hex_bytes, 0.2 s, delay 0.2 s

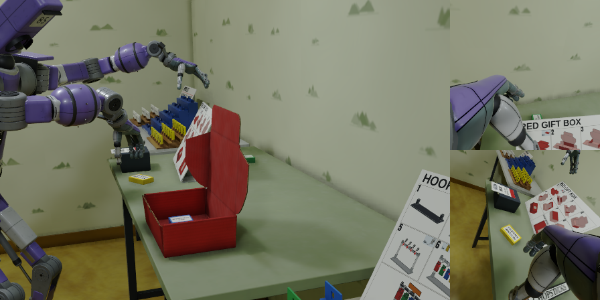R -326 376 1674, 0 100 0, 36 0 93, 72, tips 15 3 125, 21 90 126, 4 90 125, -12 91 122. L -133 196 2164, 25 82 -52, -94 7 -34, 96, tips 15 12 123, 21 -105 124, 4 -106 125, -12 -107 122. Base. Camera 1305, -1 21 98, 100 3 0

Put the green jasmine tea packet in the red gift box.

8008008008008008003FA8008008008008008008008008008008008008008008008008008000008008008008008008008008008008008008007A89B37A2
